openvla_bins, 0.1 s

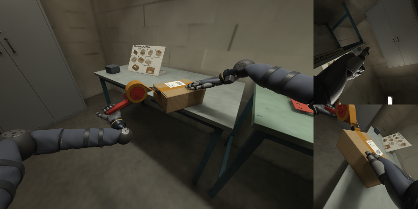R 252 -42 601, -9 77 63, -74 -48 47, 30, tips 55 104 75, 27 145 96, 4 153 102, -18 145 97, -40 123 85. L -286 -13 548, -49 -87 -8, 32 -10 -94, 0, tips 65 -95 80, 22 -43 66, 5 -40 67, -11 -38 67, -28 -42 72. Base. Head -3 34. Camera 1156, 0 -83 -56

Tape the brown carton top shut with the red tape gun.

128 128 128 128 128 128 41 128 128 128 128 128 128 128 128 128 128 128 128 128 128 128 128 133 132 128 128 128 0 128 128 128 129 128 128 128 128 128 128 128 128 128 128 128 128 128 128 128 128
